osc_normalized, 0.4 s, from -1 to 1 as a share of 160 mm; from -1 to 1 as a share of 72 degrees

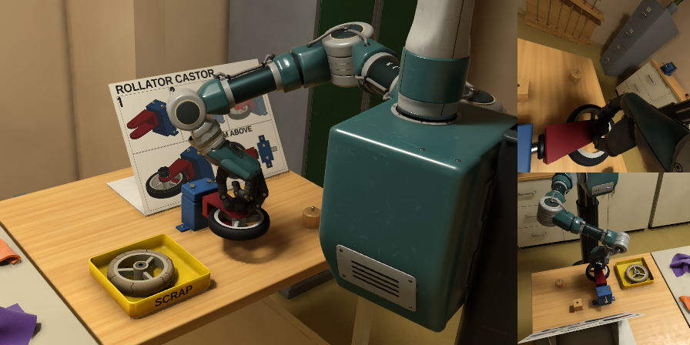R 477 -184 933, 0 0 -100, -80 -60 0, 31, tips 15 24 124, 24 69 126, 6 69 125, -10 40 66, -21 40 60. Base. Camera -225 676 1538, 55 -71 -44, -78 -63 5

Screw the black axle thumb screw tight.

[-0.004, -0.006, -0.003, -0.005, -0.003, -0.237, 0.79, 0.028, 0.198, -0.094, -0.014, -0.117, -0.048, -0.006, -0.091, -0.049, 0.000, 0.000, -0.014, -0.001, 0.000, -0.013, 0.000, 0.000, 0.000]
